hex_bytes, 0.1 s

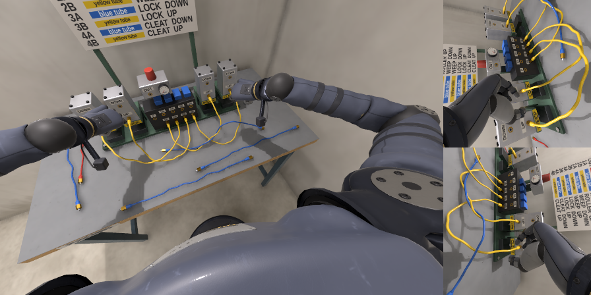R 77 422 486, 10 82 56, -95 -8 29, 16, tips 15 25 124, 15 68 125, 6 44 75, -10 40 66, -21 39 59. L -385 412 338, -53 74 41, -65 -4 -76, 14, tips 15 -27 124, 15 -68 125, 6 -43 74, -10 -40 66, -22 -39 60. Base. Camera 602, 0 85 53, 100 0 0

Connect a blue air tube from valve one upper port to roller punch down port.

7EC7AA81185A81E896D5F8008008008008008008008008008008008008008008008367D57BE7B48027A1DAF800800800800800800800800800800800800800800800800800800
